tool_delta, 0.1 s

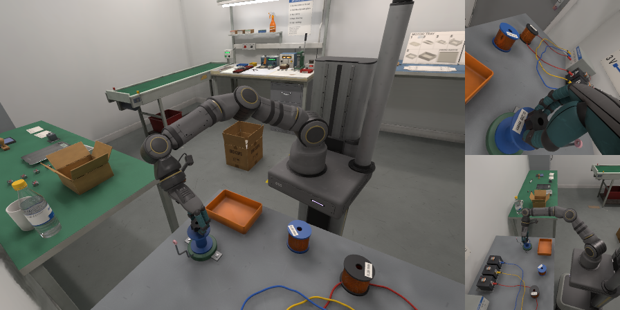R -125 445 415, 0 100 0, 68 0 -74, 29, tips 15 18 104, 20 59 105, 6 60 105. Base. Camera 539, -4 51 86, 100 8 0

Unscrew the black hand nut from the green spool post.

R499500500500500557502t500498500i500501500m500501500 B500500500
